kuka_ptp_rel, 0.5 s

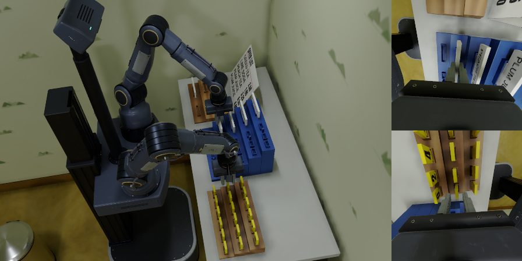R joints 10 24 15 116 -36 48 -60, 401 -218 102, 0 0 -100, -100 0 0, 29. L joints -40 36 -23 106 -8 49 -64, 421 76 126, -1 0 -100, 100 0 -1, 7. Torso joints 505. Base. Camera 267 -1039 1370, 3 66 -75, 99 -13 -8

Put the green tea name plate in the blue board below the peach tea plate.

R: PTP_REL {A1 0.02, A2 0.01, A3 -0.01, A4 0.04, A5 -0.03, A6 -0.06, A7 0.01}
L: PTP_REL {A1 -0.63, A2 2.13, A3 -1.20, A4 0.13, A5 1.66, A6 -2.04, A7 -1.04}
L: GRIP(0.0)
